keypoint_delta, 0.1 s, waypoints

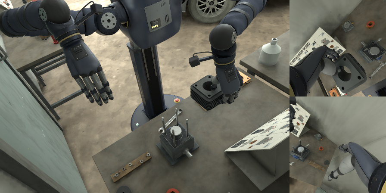R -199 421 442, 0 100 0, 52 0 -85, 96, tips 15 -12 123, 21 106 124, 4 106 125, -13 107 122, -28 104 102. L 162 600 516, -15 92 37, -41 -40 82, 25, tips 19 -30 124, 22 -70 126, 4 -69 127, -13 -65 122, -27 -63 109. Base. Camera 894, -12 74 66, 99 16 0

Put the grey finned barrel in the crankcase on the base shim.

R498499503501501499501500499 L473491485503504492491493517t501461479i498527490m500516494r501507498l500500500
